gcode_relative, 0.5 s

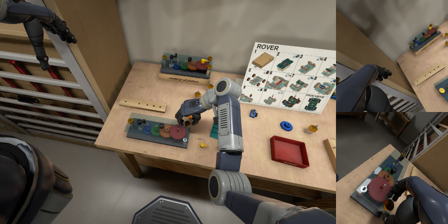R 476 7 84, 0 -1 -100, -9 100 -1, 34, tips 15 22 125, 24 71 125, 6 71 125, -10 40 65, -22 39 59. L 407 374 433, 0 0 -100, -100 0 0, 96, tips 15 12 123, 21 -106 124, 4 -106 125, -13 -107 122, -28 -104 102. Base. Head 12 55. Camera 105 17 685, 56 12 -82, 21 -98 0

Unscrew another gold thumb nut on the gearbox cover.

T1 G91 G1 X-1.0 Y-0.1 Z-0.3 A-0.1 B-0.3 C-55.8 S34.2
T1 M100 (index) 0.0 1.1 0.0
